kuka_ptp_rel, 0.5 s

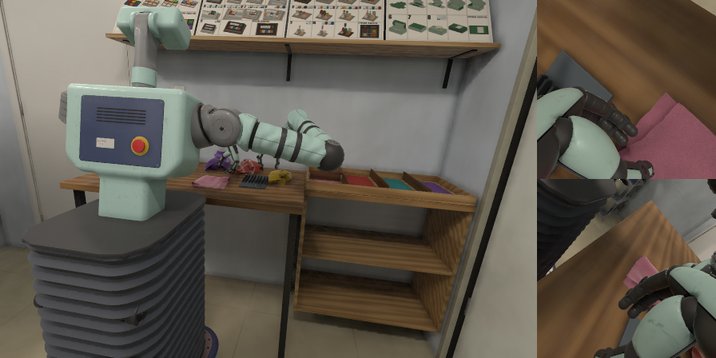R joints 13 77 11 117 148 -105 -24, 367 -328 929, 0 1 -100, 0 100 1, 45, tips 13 11 105, 18 68 105, 3 68 105. L joints 101 5 -74 64 122 -110 22, 446 -116 882, 2 63 -78, 4 77 63, 27, tips 13 -20 104, 18 -59 106, 3 -60 105. Torso joints 187. Base. Camera -650 -471 1158, 95 13 -27, 15 -99 6

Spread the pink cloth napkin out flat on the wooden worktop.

R: PTP_REL {A1 -2.42, A2 0.90, A3 2.63, A4 -0.40, A5 1.29, A6 -1.07, A7 -0.76}
R: GRIP(43.9)
R: SET_thumb({thumb_x 0.1, thumb_y -0.4, thumb_z -1.0})
L: PTP_REL {A1 0.63, A2 -9.00, A3 -8.55, A4 -15.41, A5 -0.02, A6 7.76, A7 -9.88}
L: GRIP(28.2)
L: SET_middle({middle_x 0.0, middle_y 1.1, middle_z 0.0})
